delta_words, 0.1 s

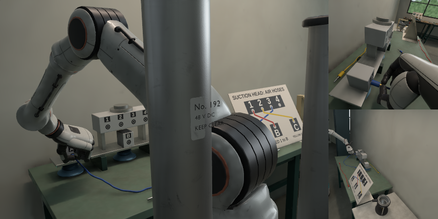R -350 403 1024, -22 91 36, 84 -1 54, 0, tips 24 55 155, 26 77 158, 9 62 97, -14 57 87, -30 57 78. Base. Camera 490, -1 21 98, 100 4 0

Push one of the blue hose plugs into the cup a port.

R left 5 away 6 tipaway 0t504525484i506474483m500500497r500501497l500501498 B500500500
